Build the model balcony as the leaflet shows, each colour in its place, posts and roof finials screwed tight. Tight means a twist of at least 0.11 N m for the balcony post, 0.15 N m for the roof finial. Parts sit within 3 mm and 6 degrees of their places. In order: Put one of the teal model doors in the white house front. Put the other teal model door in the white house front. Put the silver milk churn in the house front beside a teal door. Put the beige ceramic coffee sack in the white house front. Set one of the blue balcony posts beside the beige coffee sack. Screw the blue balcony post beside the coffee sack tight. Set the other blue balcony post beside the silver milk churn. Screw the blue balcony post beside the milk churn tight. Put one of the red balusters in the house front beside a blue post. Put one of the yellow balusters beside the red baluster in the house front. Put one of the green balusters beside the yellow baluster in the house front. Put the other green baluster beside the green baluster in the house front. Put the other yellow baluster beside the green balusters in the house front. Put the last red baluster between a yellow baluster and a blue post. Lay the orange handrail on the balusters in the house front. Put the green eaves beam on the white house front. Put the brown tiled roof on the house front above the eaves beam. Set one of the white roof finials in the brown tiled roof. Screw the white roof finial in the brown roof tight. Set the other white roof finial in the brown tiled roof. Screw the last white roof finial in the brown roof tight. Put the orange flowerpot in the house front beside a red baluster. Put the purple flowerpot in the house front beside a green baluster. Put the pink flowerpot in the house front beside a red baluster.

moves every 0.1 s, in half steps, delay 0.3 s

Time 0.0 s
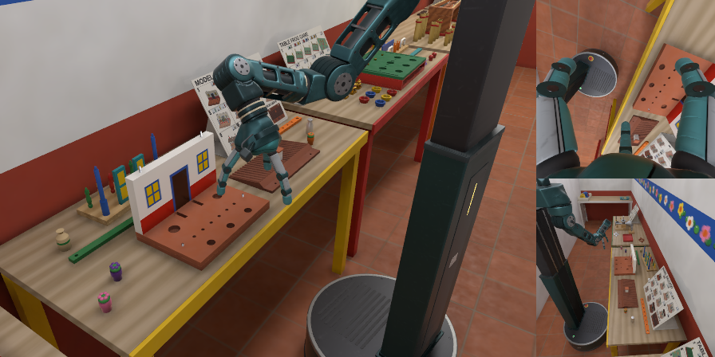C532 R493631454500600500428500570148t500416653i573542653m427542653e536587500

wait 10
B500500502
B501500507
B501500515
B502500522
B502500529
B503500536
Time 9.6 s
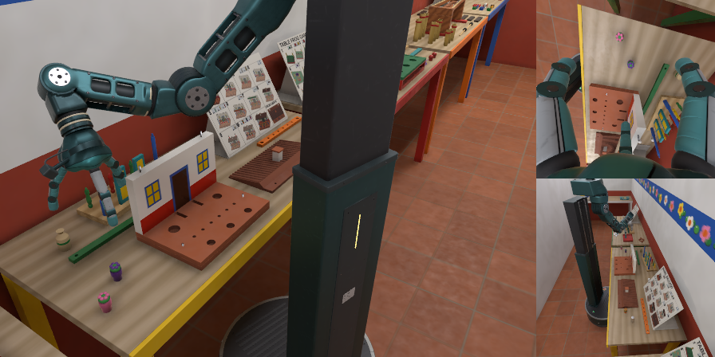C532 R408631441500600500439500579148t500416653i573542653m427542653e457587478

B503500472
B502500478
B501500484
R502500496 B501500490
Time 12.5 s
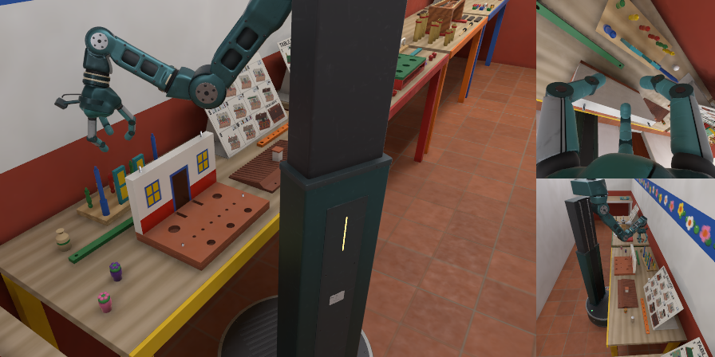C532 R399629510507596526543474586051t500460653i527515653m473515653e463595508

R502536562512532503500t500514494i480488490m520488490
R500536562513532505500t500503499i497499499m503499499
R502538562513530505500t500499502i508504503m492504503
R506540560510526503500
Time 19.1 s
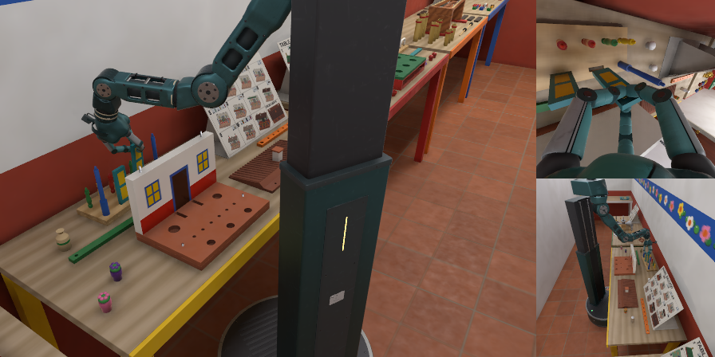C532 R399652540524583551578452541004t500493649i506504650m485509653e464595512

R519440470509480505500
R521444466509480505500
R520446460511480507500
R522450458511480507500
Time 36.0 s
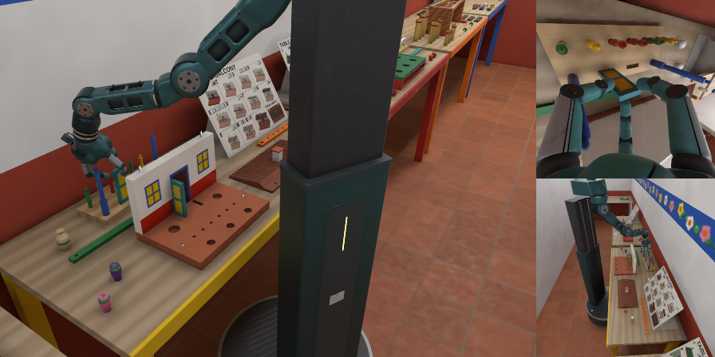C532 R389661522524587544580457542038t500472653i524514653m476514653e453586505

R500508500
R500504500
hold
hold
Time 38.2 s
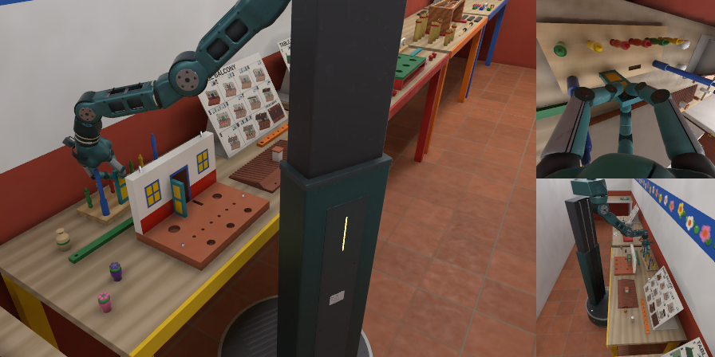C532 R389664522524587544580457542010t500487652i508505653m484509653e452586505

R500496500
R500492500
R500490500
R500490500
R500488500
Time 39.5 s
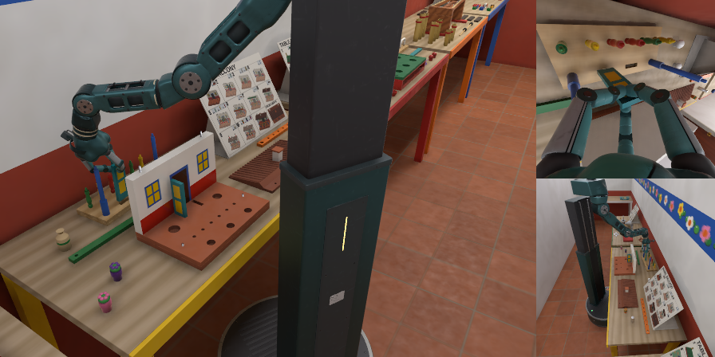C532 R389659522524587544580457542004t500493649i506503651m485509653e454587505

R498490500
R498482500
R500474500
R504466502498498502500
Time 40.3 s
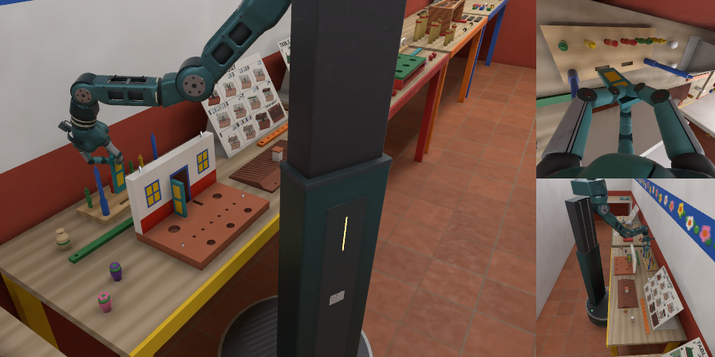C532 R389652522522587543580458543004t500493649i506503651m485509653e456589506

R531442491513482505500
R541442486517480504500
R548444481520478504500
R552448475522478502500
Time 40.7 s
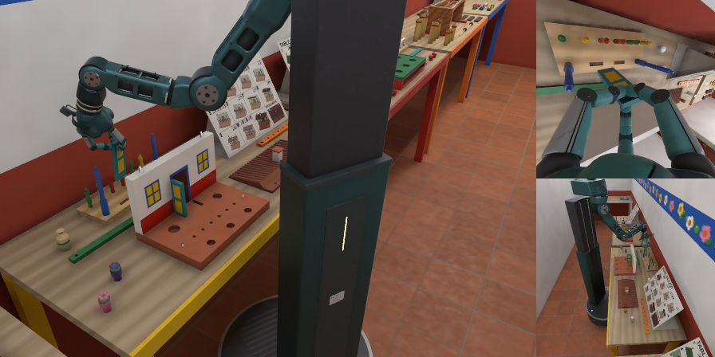C532 R393640521513586549578461549004t500493649i506503651m485509653e463595505

R553452471526476499500
R553456469526476499500
R555462468526478499500
R559464466526478499500
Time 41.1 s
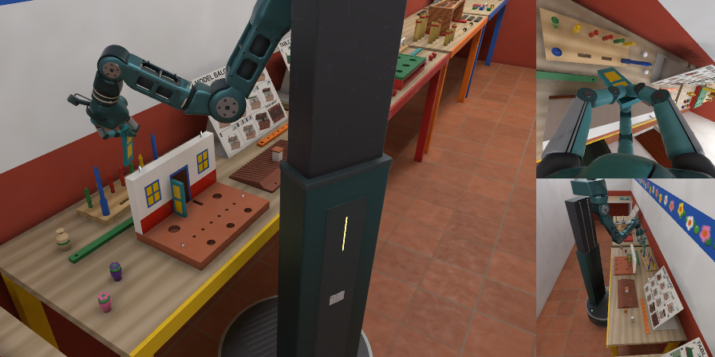C532 R403628517501578562570455555004t500493649i506503651m485509653e473601501

R563466466526476499500
R565470465524476500500
R567478465522478500500
R567484465518478500500
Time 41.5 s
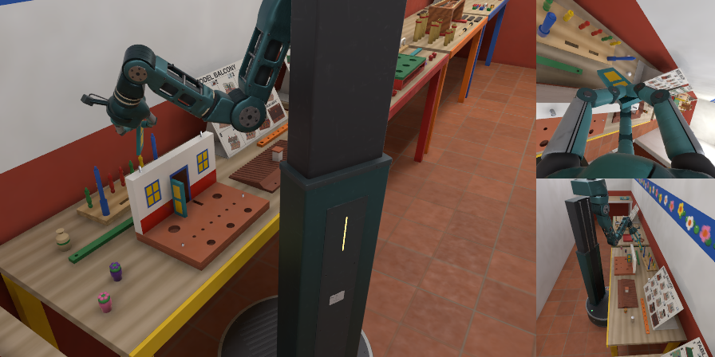C532 R415619510488565575560445558004t500493649i506503651m485509653e485605497

R569490467512478501500
R571496469506480501500
R572504477500480498500
R573512485495478494500
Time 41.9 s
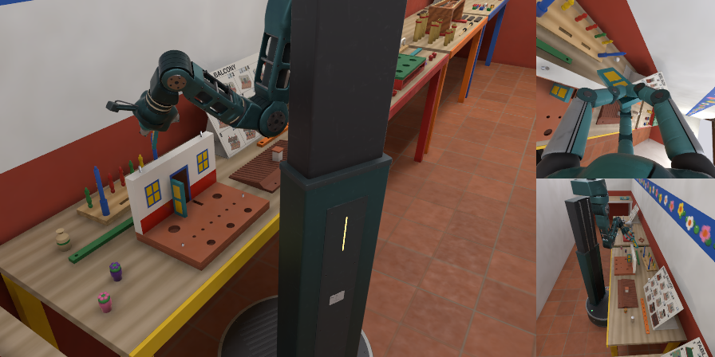C532 R430614503473553580550437559004t500493649i506503651m485509653e498609497

R568522495493476489500
R559532504494474482500
R543540512496474476500
R530544517497476474500
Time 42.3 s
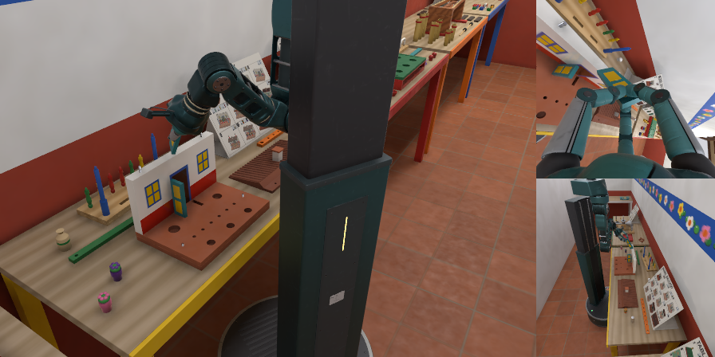C532 R443614498462554575540436566004t500493649i506503651m485509653e510611504

R518548520497478472500
R510550521497478472500
R504550524497478474500
R499552526495478474500
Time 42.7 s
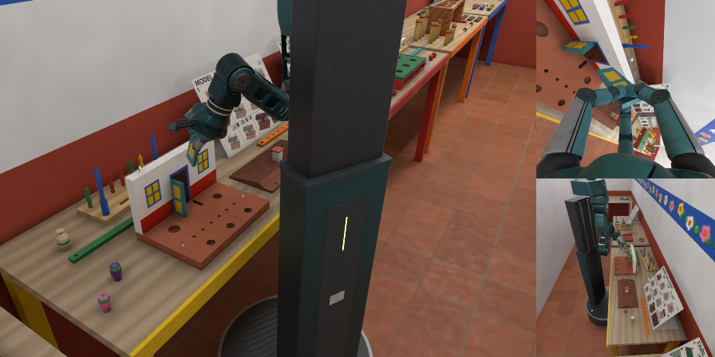C532 R454624501457564564513434574004t500493649i506503651m485509653e521610515

R493554527492478477500
R488554525488478479500
R488554525484480483500
R486550523483482488500
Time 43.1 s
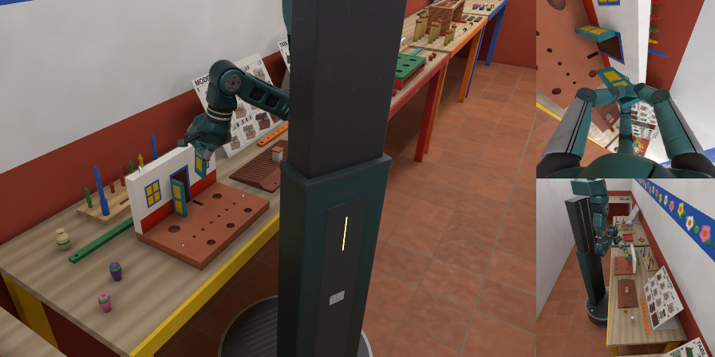C532 R455634505460572557490435576004t500493649i506503651m485509653e528609515

R486544521481484494500
R486538519482488498500
R486536518488492499500
R485534514494494499500
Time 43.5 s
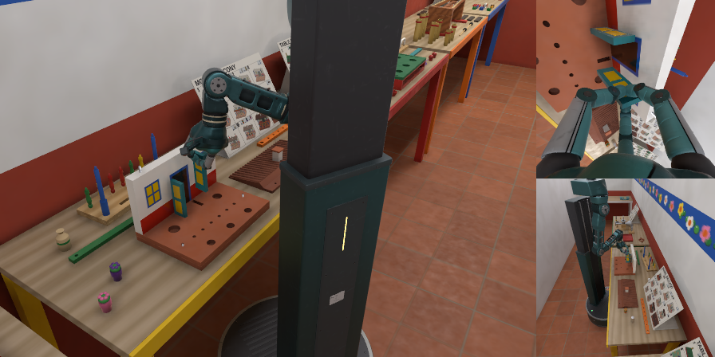C532 R452647510463583542470447579004t500493649i505503651m485509653e531609509

R489528509
R492518505
R496508502
hold
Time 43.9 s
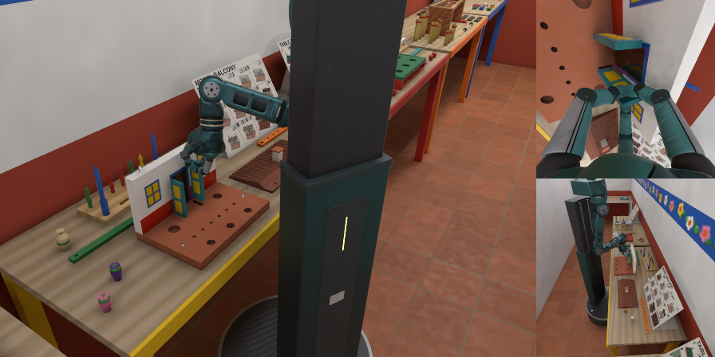C532 R449656514462587530463455582004t500493649i505503651m485509653e529609506

hold
R500502500
R500504500500500502500
R498506502
R498506502502500500500
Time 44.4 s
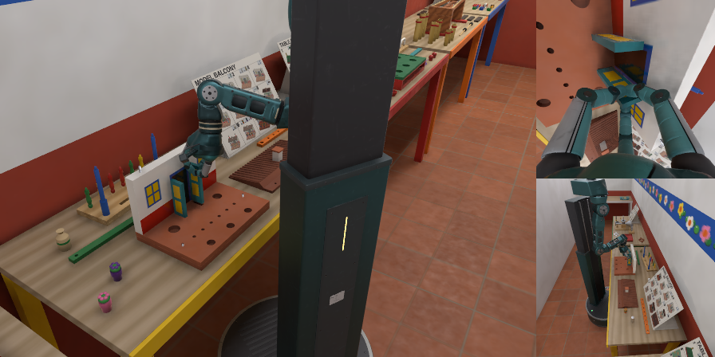C532 R448657514462587531464455582004t500493649i505503651m485509653e529609505

R498506502
R500506502502500502500
hold
hold
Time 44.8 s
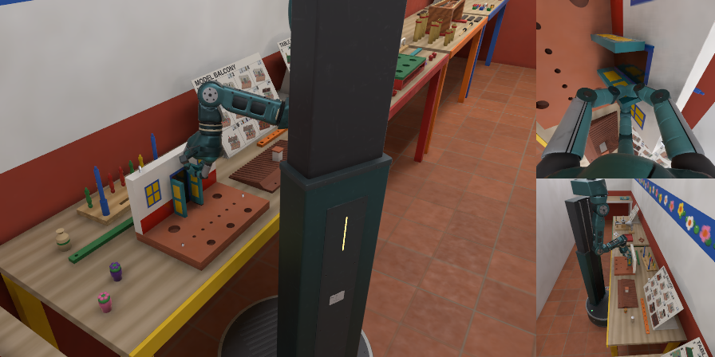C532 R448659514461587531464455581004t500493649i505503651m485509653e529609505

hold
hold
R498502502
hold
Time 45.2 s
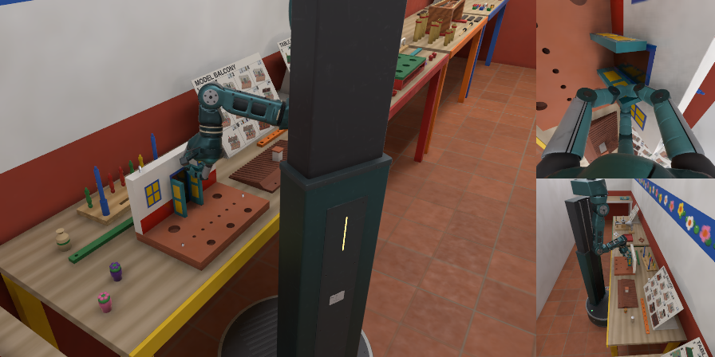C532 R448659515460586532464453581004t500493649i505503651m485509653e530609505

R500504500
hold
R500504500
R500504500
R500504500
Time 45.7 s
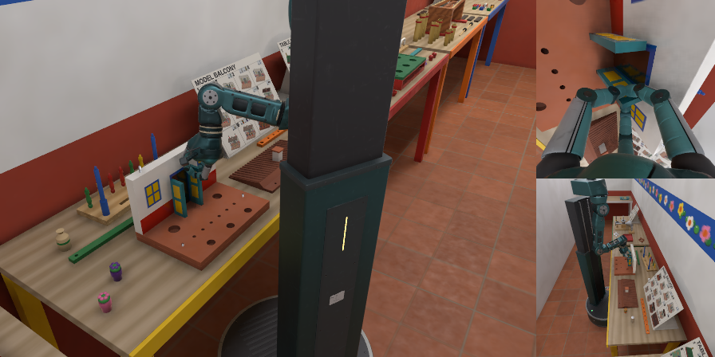C532 R447660515460586532464453581004t500493649i505503651m485509653e529609505

R500506500
hold
R500504500
R500504500
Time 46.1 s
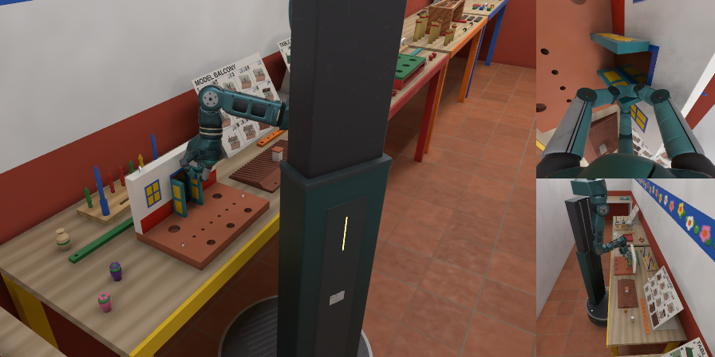C532 R447661515460586532464453581004t500493649i505503651m485509653e530609505

R502504500
R500504500
R500504500
R500504500
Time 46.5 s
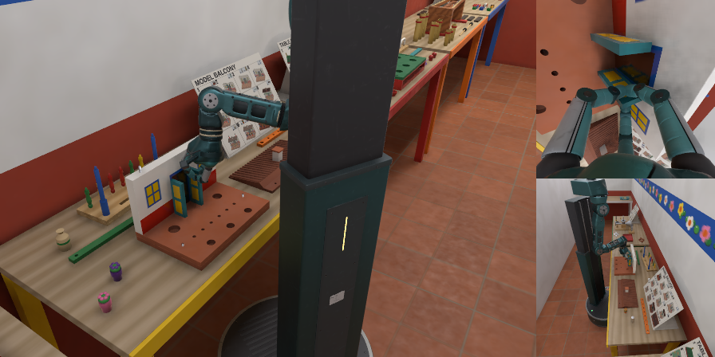C532 R447662515460586532464453581004t500493649i505503651m485509653e530609505

R500506500
R500506500
R500500500
hold
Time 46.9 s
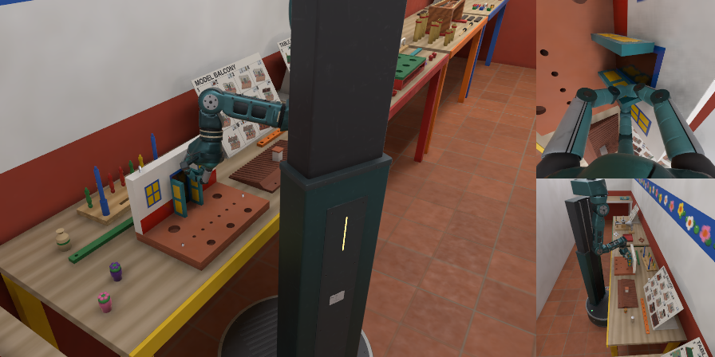C532 R447663515460586532464453581004t500493649i505503651m485509653e530609505

hold
hold
hold
hold
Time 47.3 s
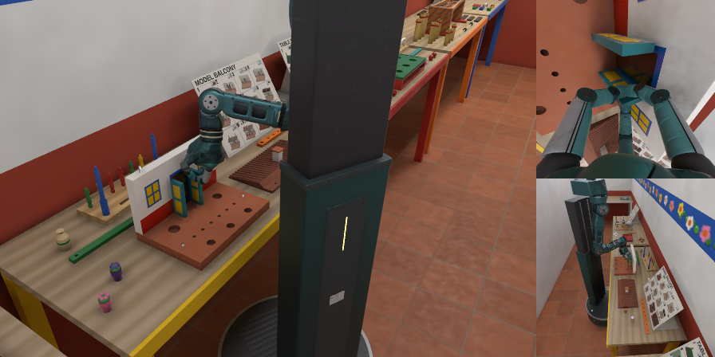C532 R448663515460586532464453581004t500493649i505503651m485509653e530609505

R504500502
R506500501t500508495i485491488m521488487
R506500499t500498500i498499497m510494495
Rt500489503i509505501m500500499
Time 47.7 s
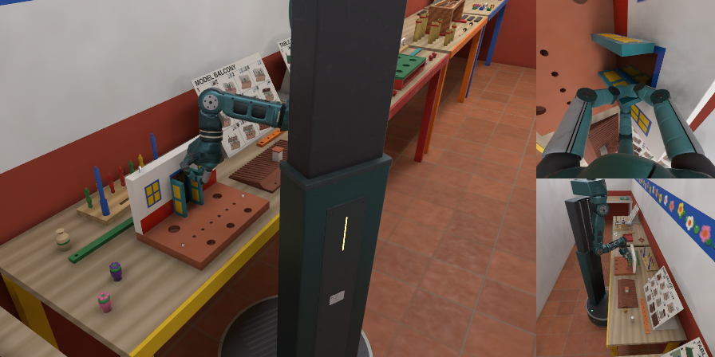C532 R447663515460586532464453581004t500493649i505503651m485509653e530609505

Rt500488503i511507502m498501500
Rt500488504i512507503
Rt500494502
Rt500499500i502501500
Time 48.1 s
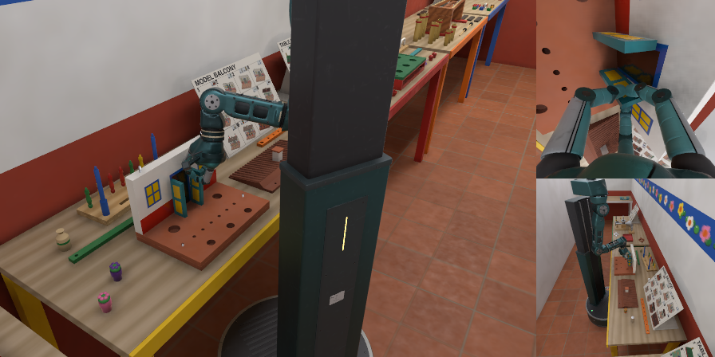C532 R449663515460586532464453581008t500490650i507504650m484509653e531609505

hold
hold
R504492498t500501500
R508482495
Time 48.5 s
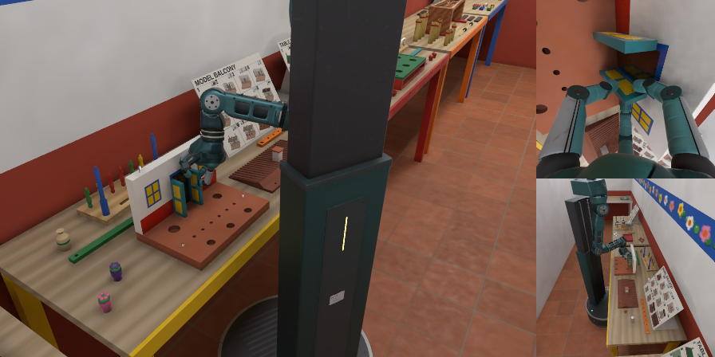C532 R449663515460586532464454581024t500479653i518511653m483510653e531609505

R515470490500502498500
R521460488498506498500
R527452493496516498500
R534450503492526499500
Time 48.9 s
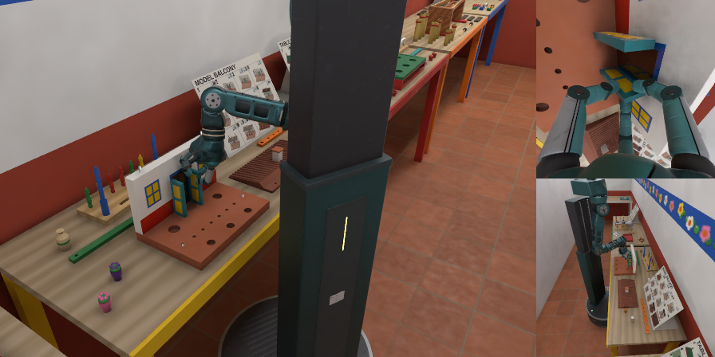C532 R449661514460586532464453581023t500481652i518510652m483510653e531609505

R534458517492532499500
R529466529496534498500t500497500i502501500m498501500
R526474542500534496500t500491500i507504500m493504500
R525480548500534496500t500488500i509505500m490506500
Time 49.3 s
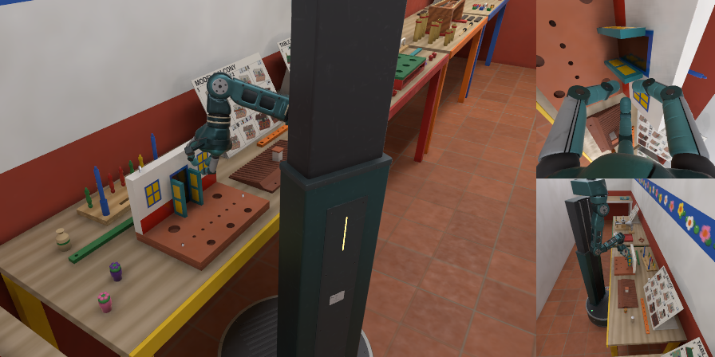C532 R455651513465588533473457586023t500481652i518510652m483510653e535608505

R523488554502536498500t500491500
R526494556504536498500
R528498558506534495500i502501500
R528502562506534495500
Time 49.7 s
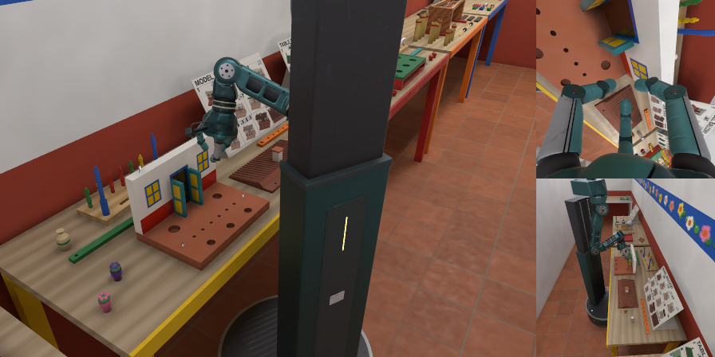C532 R462645522476589538496459591036t500473653i523513652m478513653e536607501

R528506564506536495500
R530508563504536496500
R535508565504534496500
R541506566506534497500
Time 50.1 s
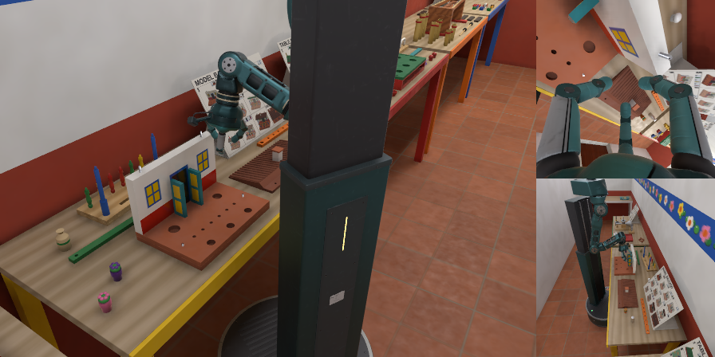C532 R468644535489588545519457588046t500469653i527515652m473516653e533607497

R543508564506534497500
R545510566504534496500
R547508568504534496500
R549506567502536498500
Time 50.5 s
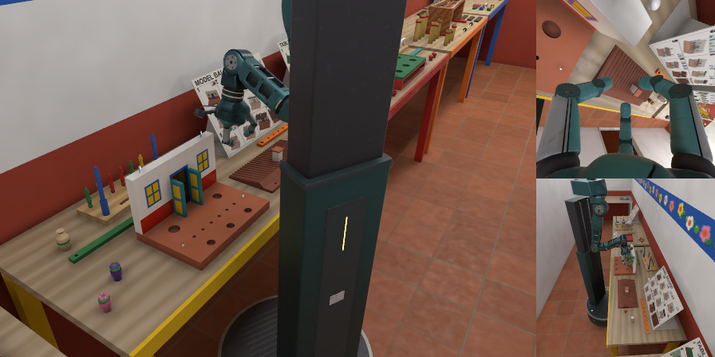C532 R476646549504587548540454579046t500468653i527515652m473516653e528608493

R549504566502536500500
R549504566502534502500
R549502567502534504500
R547500570503534506500
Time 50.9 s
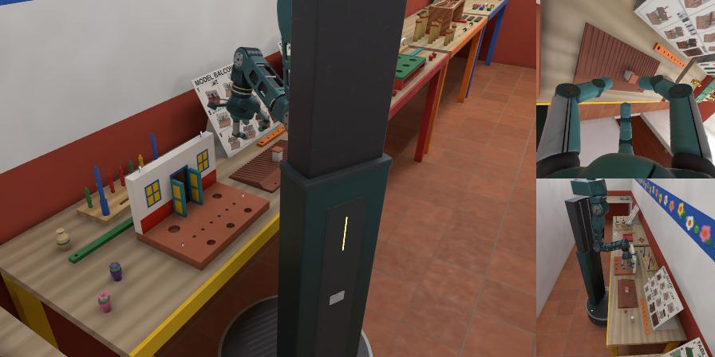C532 R487648564519586547558452565046t500468653i527515652m473516653e520609495

R547496572503532508500
R547494572503532508500
R545490570505530508500
R545488572505528510500
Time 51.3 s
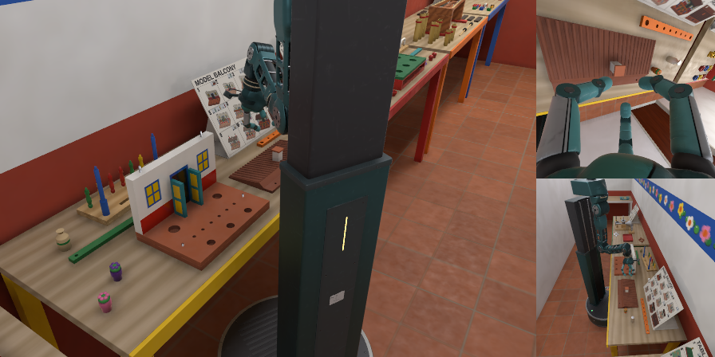C532 R498649578528587541575454547046t500468653i527515652m473516653e514610503

R543486572505528512500
R543486570505528512500
R543486570503526510500
R543486572503524510500
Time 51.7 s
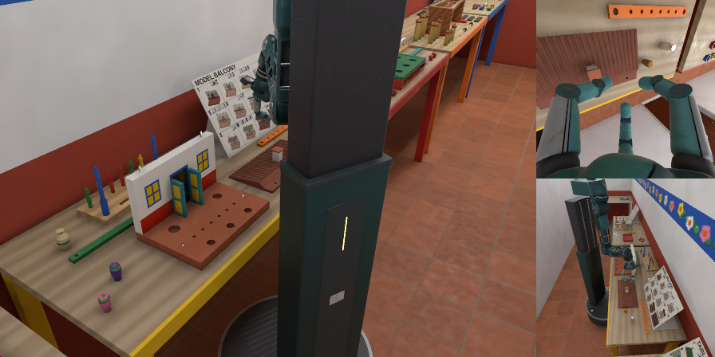C532 R507647592531588537585458530046t500468653i527515652m473516653e512610516

R543486572505524512500
R541488572505526512500
R543490572503526512500
R545490572503524512500
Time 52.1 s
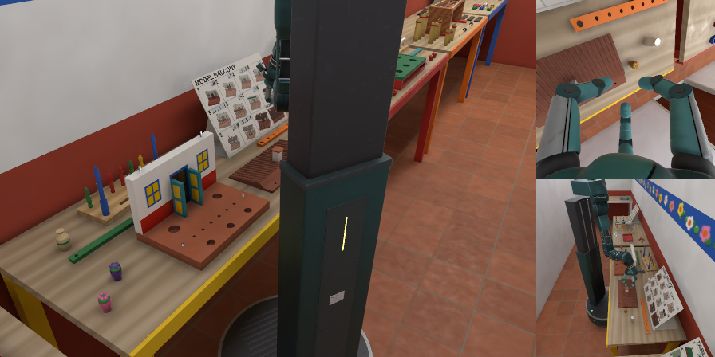C532 R518644610530590532594466509046t500468653i527515652m473516653e514607530

R546490574503526510500
R546492576503528510500
R543492572501526510500
R538494563501526508500
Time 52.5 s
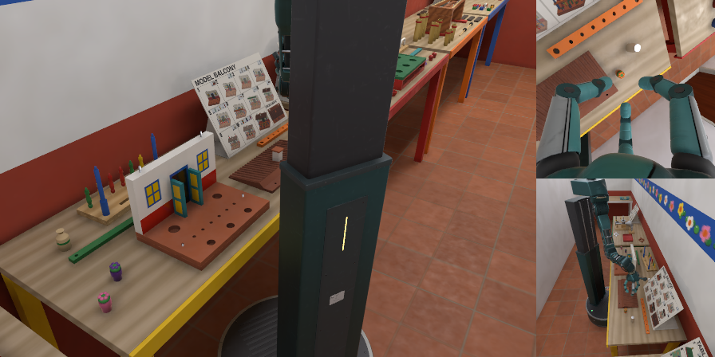C532 R528642625528592529596474489046t500468653i527515652m473516653e519602544

R531498551501522506500
R524500540500518504500
R515498527500514502500
R510500515500508500500
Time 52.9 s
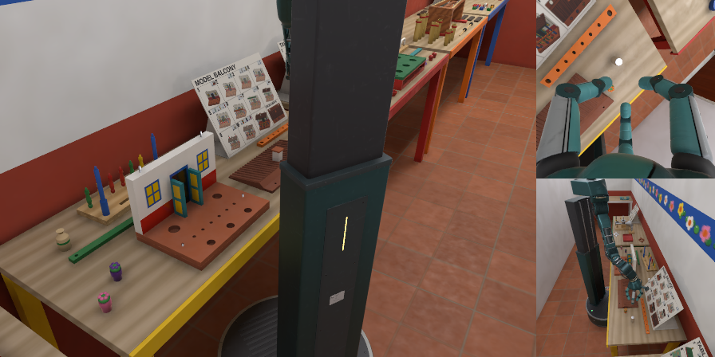C532 R536640639527593524594481472046t500468653i527515652m473516653e524593558

R505500508
hold
hold
hold
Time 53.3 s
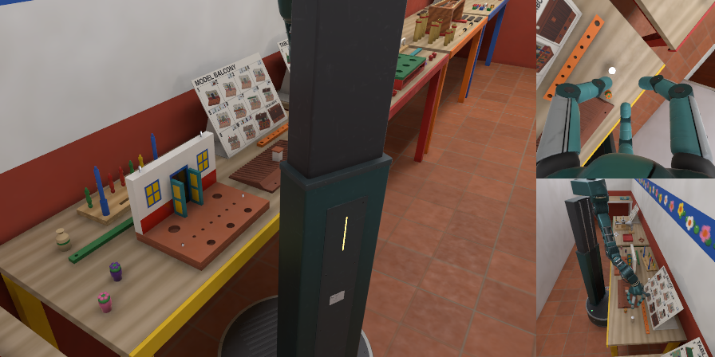C532 R541640647527594520590483460046t500468653i527515652m473516653e526587564

hold
R500508500e500510498
R500520500e500522498
R500534498e500536498
R500544500e500542498
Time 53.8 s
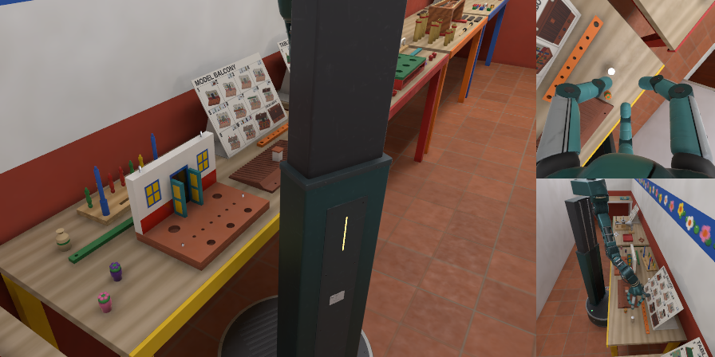C532 R541640648527594520590483460046t500468653i527515652m473516653e526587565

R500554500e500544498
R500552500e500542498
R500544500e500542498
R500538500e500542500
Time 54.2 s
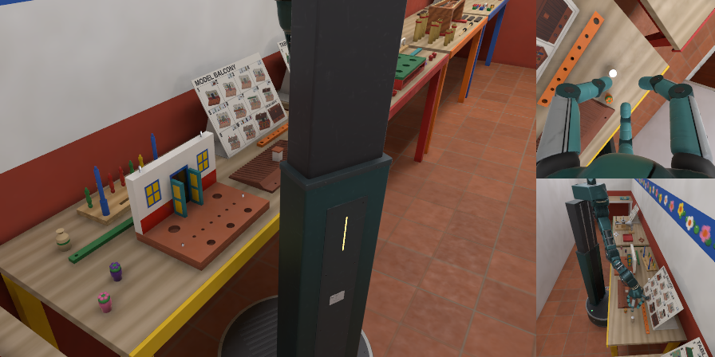C532 R541649647527594520590483460046t500468653i527515652m473516653e526593564

R500538500e500542500
R500542500e500542498
R500542500e500542500
R498542500e500542500
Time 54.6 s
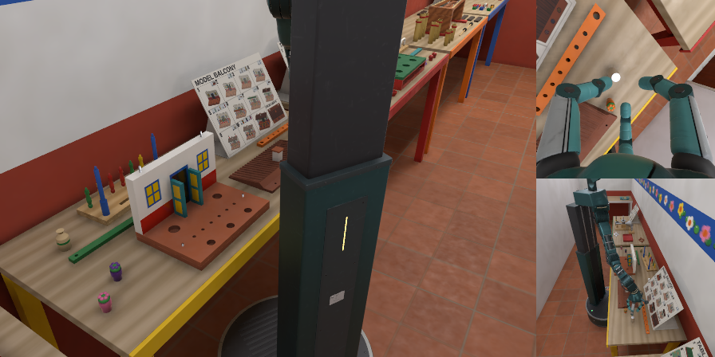C532 R541659647527594520590483460046t500468653i527515652m473516653e526603564

R500540500e500542500
R500536500e500542500
R500526500e500540500
R500512500
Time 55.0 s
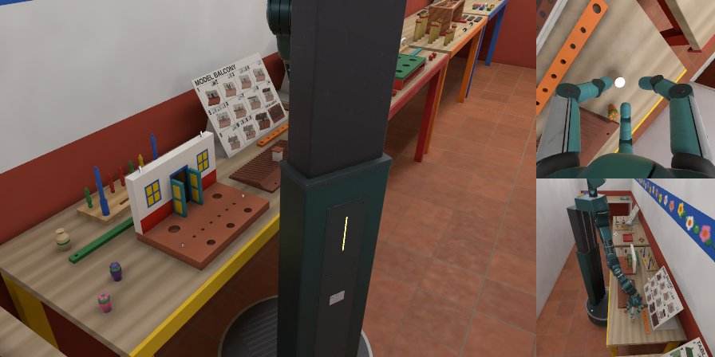C532 R541668647527594520590483460046t500468653i527515652m473516653e526612564

hold
hold
hold
hold
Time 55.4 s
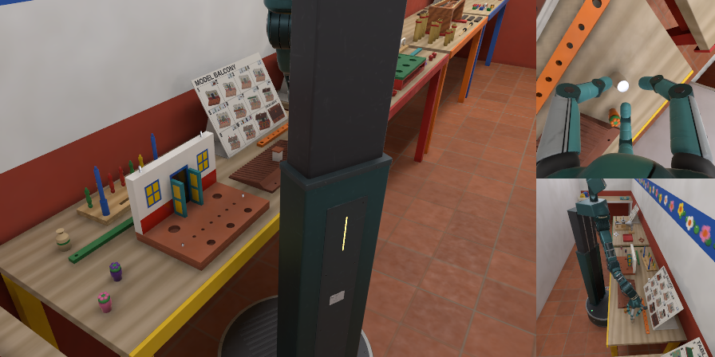C532 R541673648527594520590483460046t500468653i527516652m473516653e526620564

R500514500
R500526500
R500530500
R500530502
R500530502502500500500
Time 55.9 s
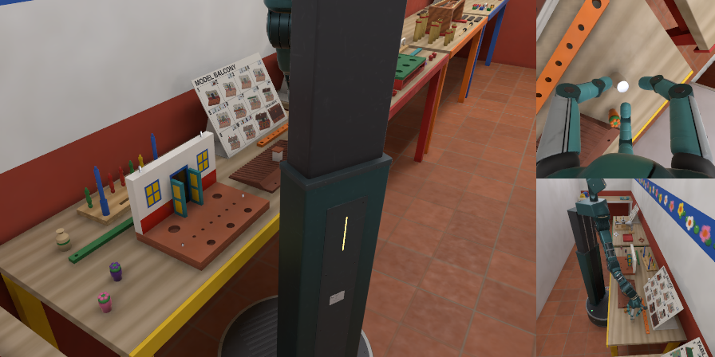C532 R541674648527594520590483460046t500468653i527515652m473516653e526619565

R500528500
R502528498
R502526498
R500516500
